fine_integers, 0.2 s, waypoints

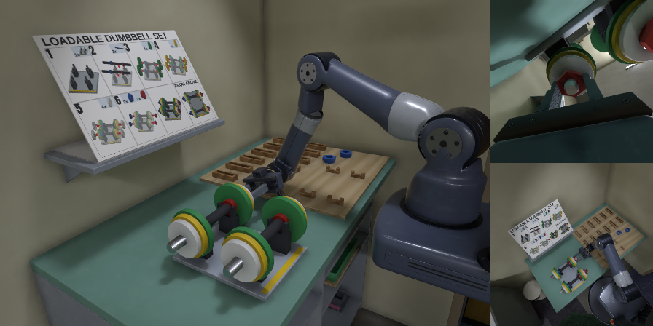R 510 101 84, 1 100 -1, -96 1 27, 46. Base. Camera 28 791 517, 53 -76 -37, -83 -56 -3
51031,10054,8389,-10638,14158,14010,4626,0,0,0

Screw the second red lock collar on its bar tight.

51085,10134,8462,-7566,17249,17133,3632,3,-7,-4
